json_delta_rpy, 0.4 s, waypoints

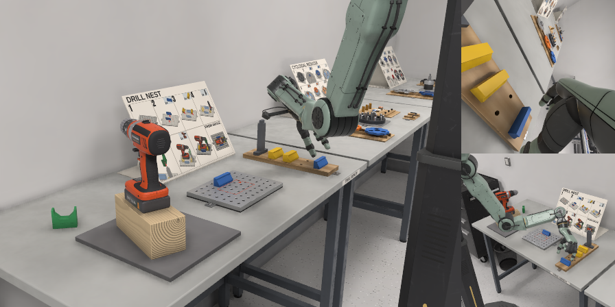R 421 -398 68, -49 -3 -87, 8 -100 -1, 62, tips 19 1 149, 19 111 150, 8 53 89, -13 48 80. Base. Camera -328 995 527, 61 -74 -30, -77 -64 2

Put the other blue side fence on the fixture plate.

{"arm": {"position": {"x": -0.3, "y": -4.4, "z": -18.5}, "rotation": {"roll": -0.5, "pitch": 0.2, "yaw": 0.2}, "thumb": {"thumb_x": -0.6, "thumb_y": -0.3, "thumb_z": 0.0}, "index": {"index_x": 0.0, "index_y": 0.2, "index_z": 0.0}, "middle": {"middle_x": 0.0, "middle_y": 0.0, "middle_z": -0.6}, "ring": {"ring_x": 0.0, "ring_y": 0.2, "ring_z": -0.7}}}
